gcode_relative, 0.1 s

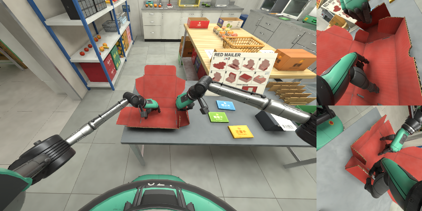R 482 -152 86, 26 -37 -89, 2 93 -38, 0, tips 18 35 107, 20 49 108, 7 45 63, -10 43 56, -22 42 51. L 497 41 16, 1 -1 -100, -51 86 -2, 59, tips 14 5 125, 15 -93 127, 6 -45 63, -10 -43 56, -22 -42 51. Base. Head 1 47. Camera 103 1 578, 64 1 -77, 2 -100 0

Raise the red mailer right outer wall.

T1 G91 G1 X0.1 Y8.0 Z1.3 A-3.0 B0.1 C0.0 S0.4
T2 G91 G1 X0.0 Y0.0 Z0.0 A0.0 B0.0 C0.0 S44.7
